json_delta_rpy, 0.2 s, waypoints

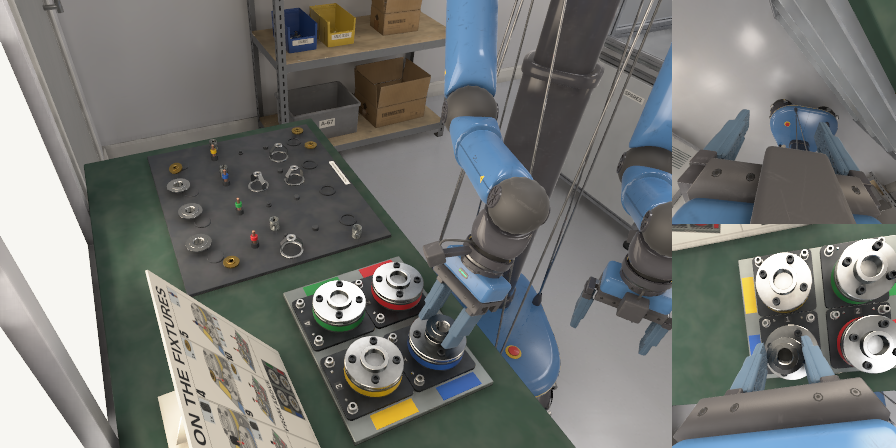R 644 3 90, 32 -20 -93, -54 -84 0, 48. L 477 241 46, 0 0 -100, 0 -100 0, 94. Base. Camera 1133 81 704, -66 -36 -66, -49 87 2

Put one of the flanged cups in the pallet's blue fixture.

{"right": {"position": {"x": -3.9, "y": -2.9, "z": -2.4}, "grip": 0.41}, "left": {"position": {"x": 0.1, "y": -0.4, "z": 0.1}}}
